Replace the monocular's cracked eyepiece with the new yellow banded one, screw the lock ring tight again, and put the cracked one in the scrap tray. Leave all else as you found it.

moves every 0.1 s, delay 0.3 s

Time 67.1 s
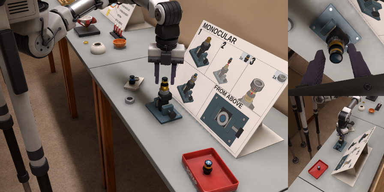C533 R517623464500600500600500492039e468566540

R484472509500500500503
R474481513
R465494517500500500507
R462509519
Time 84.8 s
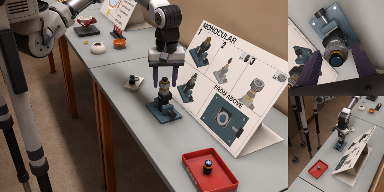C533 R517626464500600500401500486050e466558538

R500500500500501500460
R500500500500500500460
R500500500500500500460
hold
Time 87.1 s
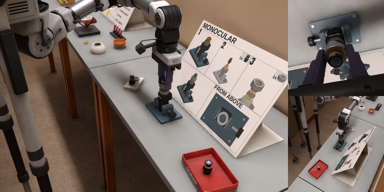C533 R517626464500600500465500594034e469569540

R500500501500551500500
R500500501500551500500
R500500501500551500500
R500500501500551500500
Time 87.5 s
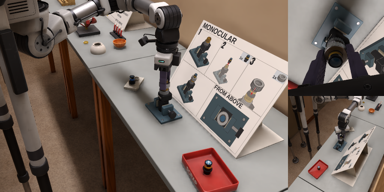C533 R517626464500600500540500592034e470574541

R500500502500551500500
R500500502501551500500e502511500
R501500502501551500500
R501501502500551500500
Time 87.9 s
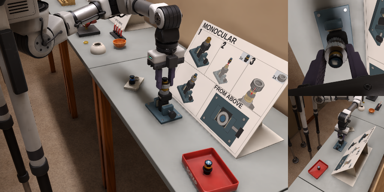C533 R517626464500600500592500539034e471578541

R501501502500551500500e498493501
R501501502501551500500
R501501501500551499500
R501501501500551500500
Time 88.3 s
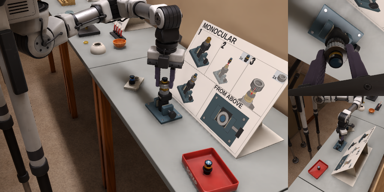C533 R517626464500600500594500465034e471583541

R501501501500551500500
R501501501500551499500e499501501
R501501501500551499500e497489501
R501501501500551500500
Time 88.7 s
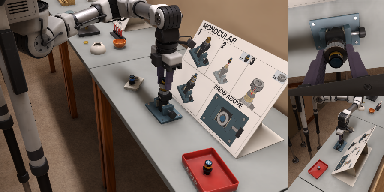C533 R517627464499600500543500410034e471582541

R501501501500550500500
R501501501500541500500
R501501501500529500500
R501501500500516500500
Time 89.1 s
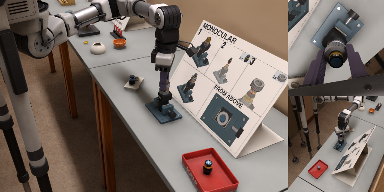C533 R517627464500600500469500405034e471581541

hold
hold
hold
R501501501500499500516
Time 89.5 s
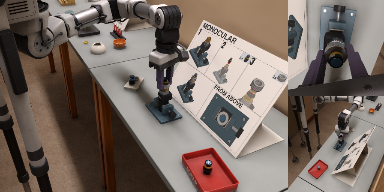C533 R517627464500600500430500429034e472583541

hold
hold
hold
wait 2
R500500499500498500500
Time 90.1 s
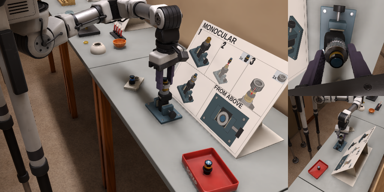C533 R517627464500600500430500429047e472583541

R500500499500489500500
R500500500500477500500
R500500501500462499500
R500500500500451499500
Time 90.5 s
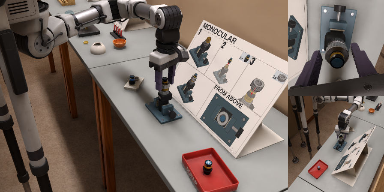C533 R517627464500600500431500428050e472583541

R500500500500446500500
R500500500500445501500
R500499500500445500500
R500499500500445500500
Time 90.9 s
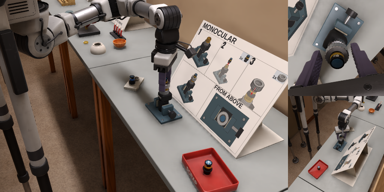C533 R517627464501600500476501403050e471580541

R500500500499446500500
R500500500500446500500
R500499500500445500500
R500499499500445500500
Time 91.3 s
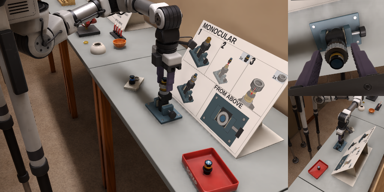C533 R517627464500600501554501416050e470575541

R500500499500445500500
R500500499500445500500
R500500500500445500500e497489499
R500500501500446500500
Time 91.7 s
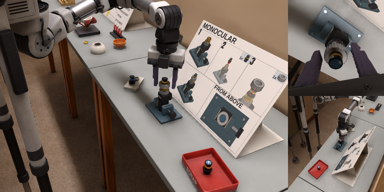C533 R517626464499600500598501482050e469569540

R500500500500446499500
R500500500500445499500e497488498
R500499500500445500500e500501500
R500499500500445500500
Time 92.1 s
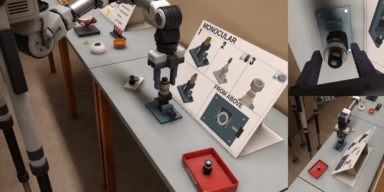C533 R517627464499600500580501559050e468564539

R500500500500445500500e500501500
R500499501500445500500e501503502
R500500500500445500500
R500500500500445500500e500502500
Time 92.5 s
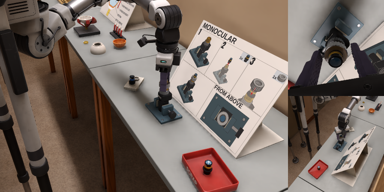C533 R517626464500600500512500599050e467561539

R500500500500446500500e500504501
R500500501500446500500e499499500
R500500500500445500500e501501500
R500500499500447500500e501500500
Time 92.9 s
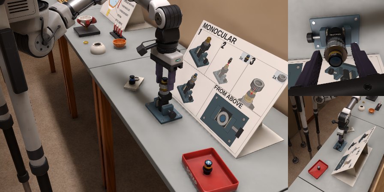C533 R517626464500600500435500576050e467561539

R501500500500457500500
R500500501500469500500
R500499500500483500500
R500500500500494500500
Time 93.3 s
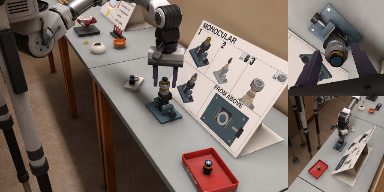C533 R517626464500600500400500506050e467561539

hold
R500500500500500500460
R500500500500500500460
R500500500500500500460
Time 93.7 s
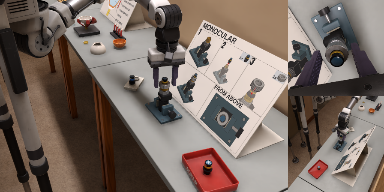C533 R517626464501600500403500476050e466558538

R500500500500500500460
R501500500500500500490
R501500500500500500490
R501500500500500500490
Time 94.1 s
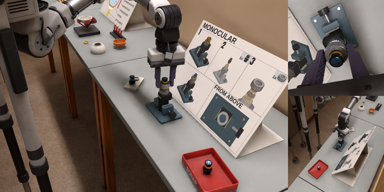C533 R517626464500600500403500476035e466558538

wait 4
R501500500500511500500
R501501500500523500500
R501501500500536500500
R501501500500546500500e504517503
R501501500500551500500
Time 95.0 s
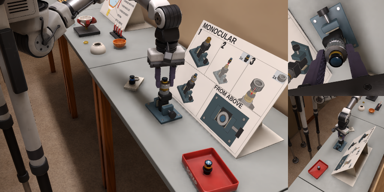C533 R517626464500600500402500482034e466559538

R501501500500552500500
R501501500500552500500
R501501500500551500500
R501502500500551500500
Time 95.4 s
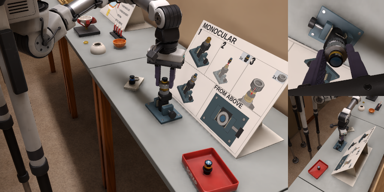C533 R517626464500600500410500543034e468565540

R501502500500552500500e503516502
R501502501500552500500
R500502501500551500500
R500501500500551500500
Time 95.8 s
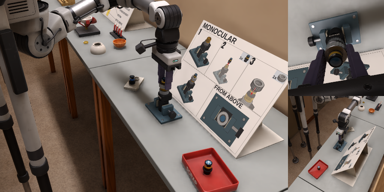C533 R517626464500600500464500593034e469570540

R501501500500552500500
R501501501500552500500
R501502501500551500500
R501502501500551500500
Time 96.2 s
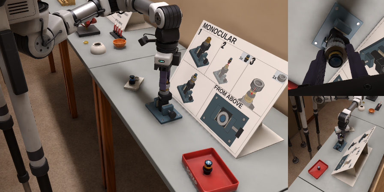C533 R517626464500600500539500592034e470575541

R501502501500551500500e502513501
R501502501500551500500
R501502501500551500500
R501502501500551500500e498495501
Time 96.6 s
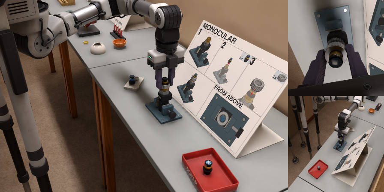C533 R517626464500600500592500539034e471579541

R500502501500551500500
R501502501500551500500
R501502501500551500500
R501502501500551500500
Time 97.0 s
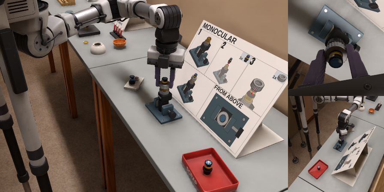C533 R517626464500600500594500465034e471581541

R501502501500551499500e499501501
R501502501500551499500e497489501
R501502501500551500500
R501502501500551500500
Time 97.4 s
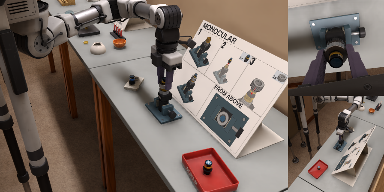C533 R517626464500600500543500410034e472583541

R501502501500550500500
R501502501500541500500
R501502501500529500500
R501502501500516500500
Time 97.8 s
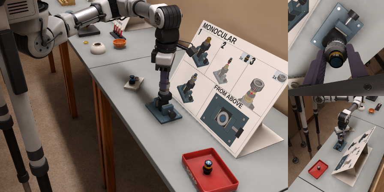C533 R517626464500600500469500405034e471581541

hold
hold
R501502500
R501501500500499500516
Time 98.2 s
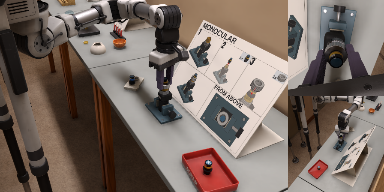C533 R517626464500600500430500428034e472583541

hold
hold
hold
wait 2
R500500500500498500500
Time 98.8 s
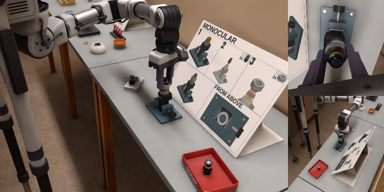C533 R517626464500600500430500429037e472583541

R500500500500489500500
R500500500500478500500
R500500500500465500500
R500500500500454500500
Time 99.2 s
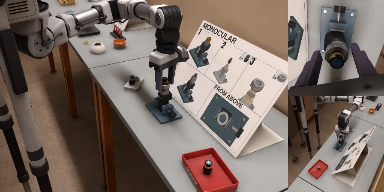C533 R517627464500600500431500428050e472583541

R500499500500449500500
R499499500500448500500
R499500500500448500500
R500500500500448500500
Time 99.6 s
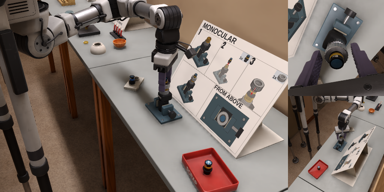C533 R517627464500600500473500404050e471581541

R500500500500448500500
R500500500500449500500
R500500501500449500500
R500500501500448500500
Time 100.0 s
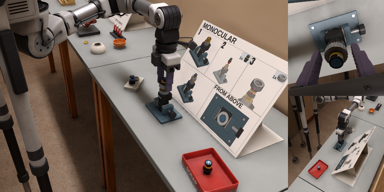C533 R517627464500600501548500412050e470576541

R500500500500448500500e498492500
R500500500500448500500
R500500500500448500500
R500500500500449499500
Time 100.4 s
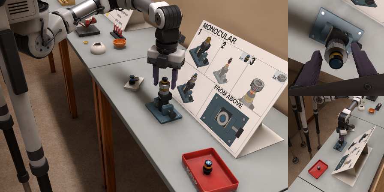C533 R517627464500600501596501471050e469571540

R500500500500449499500
R500500500500448500500
R501500500499448500500
R500500500500448500500e499496499
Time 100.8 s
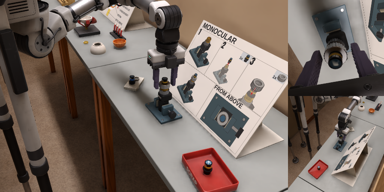C533 R517627464500600500589500545050e468566540

R499500500500448500500e501503501
R500499500500449500500
R500500500500449500500e499499500
R500500500500448500500e500504501
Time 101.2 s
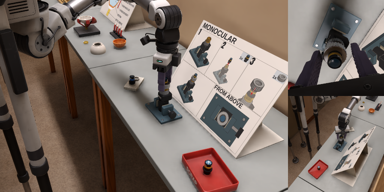C533 R517627464500600500532500595050e467561539

R500500500500448500500
R501500500500448500500e500498499
R500500500500448500500e501504501
R500500500500449500500
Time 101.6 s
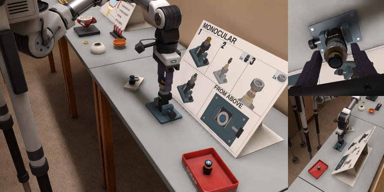C533 R517627464500600499457500590050e467562539

R500500500500449500500
R500500499500450500500e497486495
R500500500500459500500
R500500501500470500500
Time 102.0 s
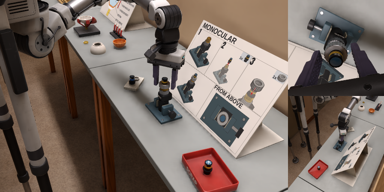C533 R517627464500600499406500534050e467560539

R500500501500484500500
hold
hold
R500500500500500500460
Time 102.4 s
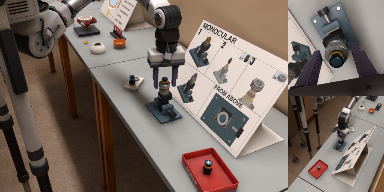C533 R517627464501600500403501474050e465555537

R500500500500500500460
R500500500500500500460
hold
R500500500500500500460
R501500501500500500465
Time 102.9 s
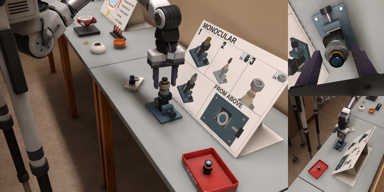C533 R517627464501600500405501470050e465554537

hold
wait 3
R501500500500511500500
R501500500500523500500
R501500500500536500500
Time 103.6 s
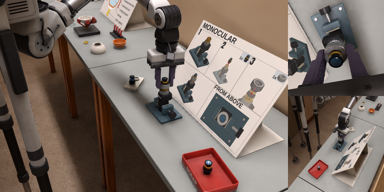C533 R517627464500600500405500470034e465555537

R501500500500546500500
R501500500500551500500e505518505
R500500500500551500500
R500500500500551500500
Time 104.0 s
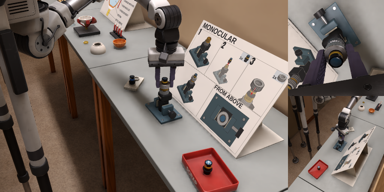C533 R517627464500600500400500501034e466557538

R500500500500552500500
R500500500500552500500
R499500500500551500500
R499500500500551500500e503516502
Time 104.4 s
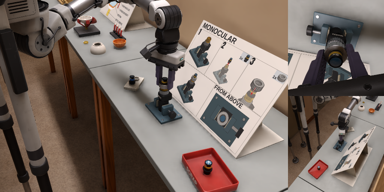C533 R517627464500600500428500569034e468564540

R499500500500552500500
R499500500500552500500
R499500501500551500500
R499500501500551500500
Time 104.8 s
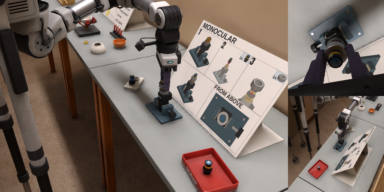C533 R517627464500600500496500600034e469570540

R500500501500552500500
R500500501500552500500
R500500501500551500500
R500500501500551500500
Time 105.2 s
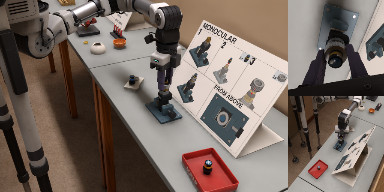C533 R517627464500600500567500575034e470575541

R500500501500552500500
R500501502500552500500e501512501
R500501502500551500500
R501501502500551500500e499499501
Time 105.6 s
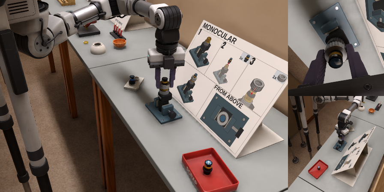C533 R517627463500600500600500507034e471579541

R501501502500551500500e497491502
R501501502500551500500
R501501502500550500500
R501501501500541500500
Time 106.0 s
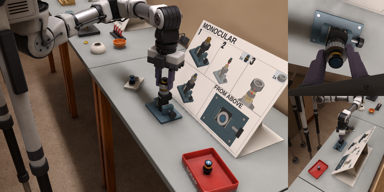C533 R517627463500600500576500436034e471582541

R501501501500529500500
R501500501500516500500
hold
hold
